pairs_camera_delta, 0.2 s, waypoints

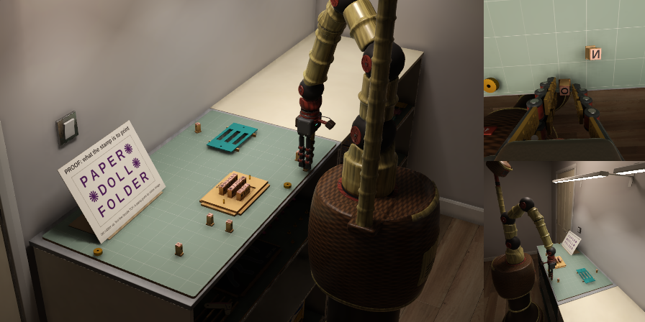R 231 -2 2486, 0 86 51, 51 -44 74, 26. Base. Camera 2228, 0 -86 -51

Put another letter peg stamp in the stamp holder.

position x=-1 y=+0 z=+0 grip=-16 | base forward=+0 left=+0 turn_left=+0.0
